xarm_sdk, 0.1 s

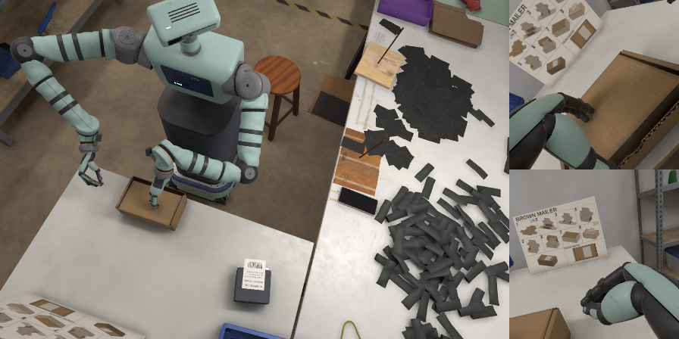R 542 -178 875, 35 78 -52, 91 -41 0, 0, tips 12 39 103, 18 42 105, 3 43 104. L 498 26 844, -8 0 -100, -100 4 8, 80, tips 12 5 104, 18 -89 104, 3 -85 105. Base. Camera 819 379 1992, -42 -4 -91, -30 95 10
right.set_servo_cartesian([542.4, -177.7, 875.5, -179.6, -58.4, 65.3])
right.set_gripper_position(0)
right.move_thumb(11.6, 38.7, 103.0)
right.move_index(18.4, 42.3, 105.0)
right.move_middle(3.1, 42.5, 104.1)
left.set_servo_cartesian([498.4, 26.0, 843.9, 175.5, 0.0, -92.3])
left.set_gripper_position(841)
left.move_thumb(12.3, 5.5, 104.3)
left.move_index(18.4, -88.6, 104.0)
left.move_middle(2.6, -85.1, 104.8)
base.move(0.0, 0.0, 0.0)

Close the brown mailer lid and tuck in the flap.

right.set_servo_cartesian([542.9, -177.6, 875.0, -179.5, -58.4, 65.2])
right.move_thumb(14.7, 50.9, 97.2)
right.move_index(16.7, 32.4, 100.4)
right.move_middle(3.5, 40.2, 103.0)
left.set_servo_cartesian([497.4, 27.0, 834.2, 180.2, 0.0, -92.3])
left.set_gripper_position(850)
left.move_thumb(12.4, 9.1, 103.7)
left.move_index(17.9, -89.4, 104.1)
left.move_middle(3.1, -96.2, 103.8)
base.move(0.0, -0.1, 0.0)
